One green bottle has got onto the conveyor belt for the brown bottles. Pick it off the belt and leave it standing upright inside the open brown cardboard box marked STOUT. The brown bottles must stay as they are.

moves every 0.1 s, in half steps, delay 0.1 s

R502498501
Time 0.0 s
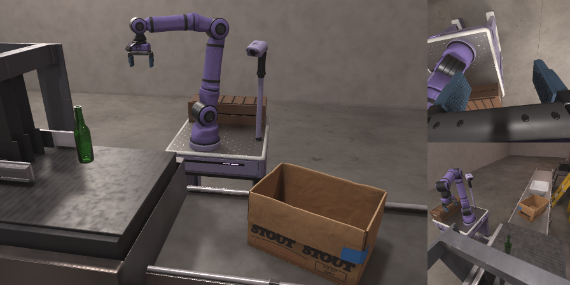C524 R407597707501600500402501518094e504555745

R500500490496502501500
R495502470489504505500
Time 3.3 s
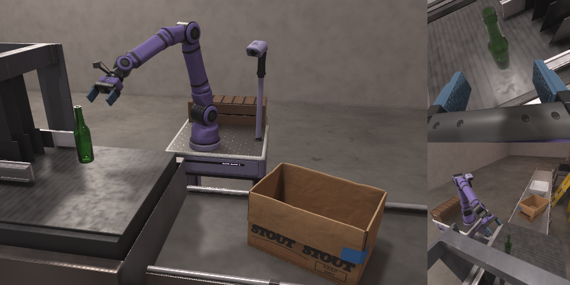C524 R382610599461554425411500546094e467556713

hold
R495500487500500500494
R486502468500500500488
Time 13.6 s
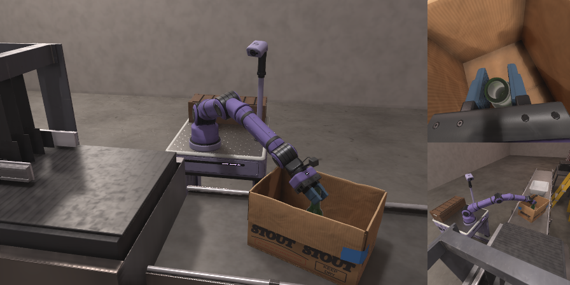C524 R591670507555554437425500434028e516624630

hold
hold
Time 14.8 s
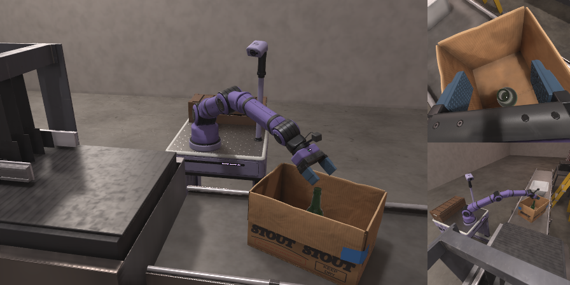C524 R592644507555554437425500434094e520619634

R499462502
R499480502
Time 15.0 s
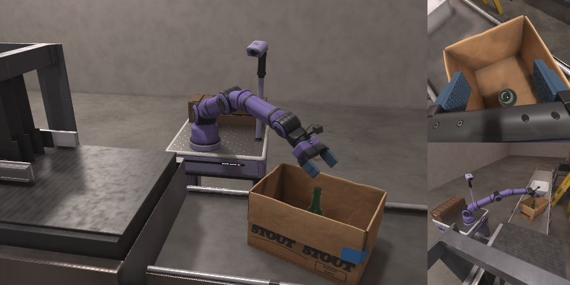C524 R592639507555555437425500434094e521619634

hold
hold
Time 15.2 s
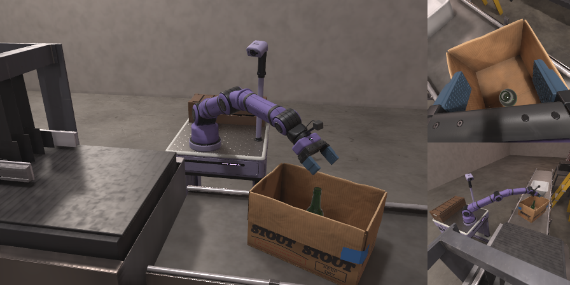C524 R591637507555554437425500434094e521620634

hold
hold
R499496504
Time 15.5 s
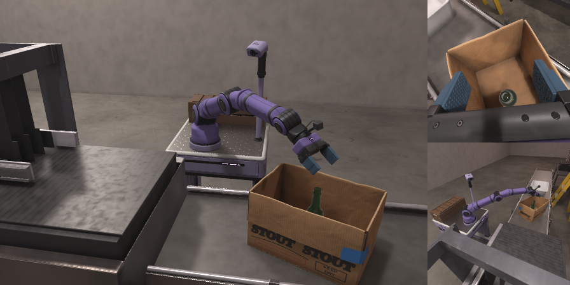C524 R591637507555554437425500434094e521620634

hold
hold
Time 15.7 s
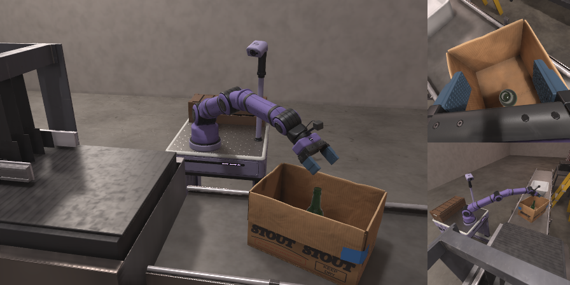C524 R591637507555554437425500434094e521619634

hold
hold
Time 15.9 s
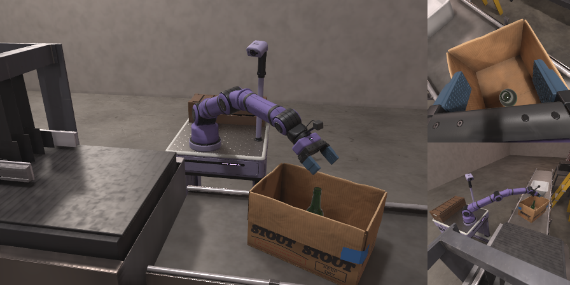C524 R591637507555554437425500434094e521619634

hold
hold
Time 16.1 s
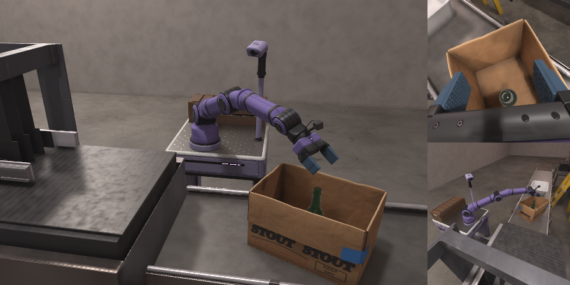C524 R591637507555554437425500434094e521619634

hold
hold
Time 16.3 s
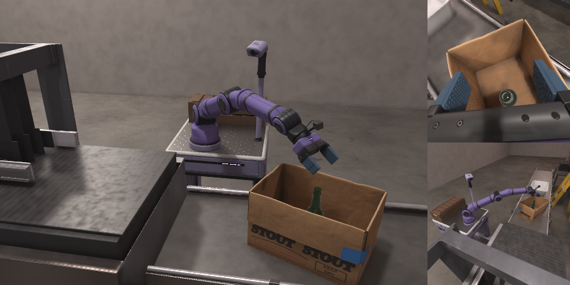C524 R591637507555554437425500434094e521619634

hold
hold
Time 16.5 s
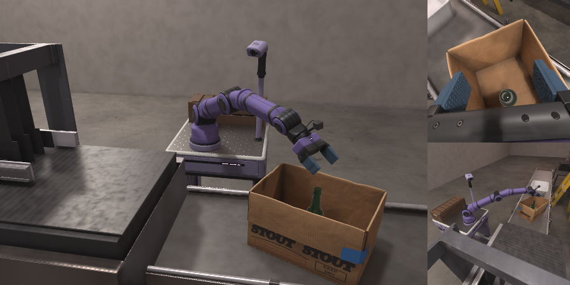C524 R591637507555554437425500434094e521619634

done
